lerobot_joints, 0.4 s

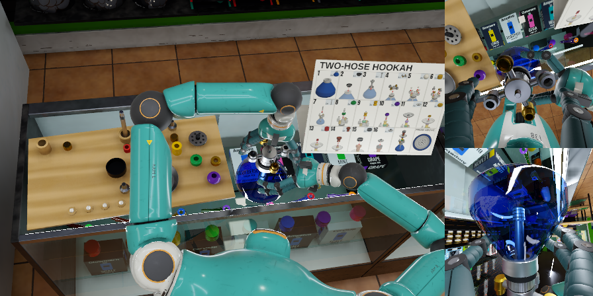R joints 62 55 -52 117 102 -36 -118, 408 32 86, 8 90 -42, -100 8 -2, 92, tips 0 -53 146, 12 63 147, -12 49 147. L joints 117 47 -79 97 -64 91 -14, 406 43 175, 0 0 -100, 2 -100 0, 126, tips 0 75 146, 12 -74 147, -12 -74 147. Torso joints 486. Base. Camera -257 95 1190, 54 6 -84, 22 -97 7
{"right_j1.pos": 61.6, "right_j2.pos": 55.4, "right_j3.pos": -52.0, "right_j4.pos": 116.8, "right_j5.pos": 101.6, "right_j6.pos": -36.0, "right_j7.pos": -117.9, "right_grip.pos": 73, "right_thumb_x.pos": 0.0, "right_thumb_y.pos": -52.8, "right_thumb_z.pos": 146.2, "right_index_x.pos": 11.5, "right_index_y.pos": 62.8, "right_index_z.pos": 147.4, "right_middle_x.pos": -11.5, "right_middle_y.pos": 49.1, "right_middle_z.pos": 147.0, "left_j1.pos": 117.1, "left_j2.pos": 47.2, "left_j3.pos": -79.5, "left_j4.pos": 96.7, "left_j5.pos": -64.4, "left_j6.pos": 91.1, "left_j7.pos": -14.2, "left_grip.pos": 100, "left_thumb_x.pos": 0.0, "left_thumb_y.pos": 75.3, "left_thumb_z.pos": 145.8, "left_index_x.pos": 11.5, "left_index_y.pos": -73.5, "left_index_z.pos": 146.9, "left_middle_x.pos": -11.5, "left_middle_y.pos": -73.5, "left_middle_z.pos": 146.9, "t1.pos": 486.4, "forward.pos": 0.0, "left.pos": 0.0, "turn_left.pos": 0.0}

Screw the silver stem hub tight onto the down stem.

{"right_j1.pos": 61.4, "right_j2.pos": 55.0, "right_j3.pos": -52.5, "right_j4.pos": 116.4, "right_j5.pos": 101.4, "right_j6.pos": -36.3, "right_j7.pos": -118.2, "right_grip.pos": 61, "right_thumb_x.pos": 0.0, "right_thumb_y.pos": -33.8, "right_thumb_z.pos": 145.9, "right_index_x.pos": 11.5, "right_index_y.pos": 49.0, "right_index_z.pos": 149.7, "right_middle_x.pos": -11.5, "right_middle_y.pos": 34.8, "right_middle_z.pos": 146.7, "left_j1.pos": 122.2, "left_j2.pos": 47.5, "left_j3.pos": -86.8, "left_j4.pos": 96.1, "left_j5.pos": -60.7, "left_j6.pos": 86.9, "left_j7.pos": 31.9, "left_grip.pos": 100, "left_thumb_x.pos": 0.0, "left_thumb_y.pos": 75.2, "left_thumb_z.pos": 145.8, "left_index_x.pos": 11.5, "left_index_y.pos": -73.5, "left_index_z.pos": 147.0, "left_middle_x.pos": -11.5, "left_middle_y.pos": -73.3, "left_middle_z.pos": 147.2, "t1.pos": 486.4, "forward.pos": -0.1, "left.pos": 0.0, "turn_left.pos": 0.0}
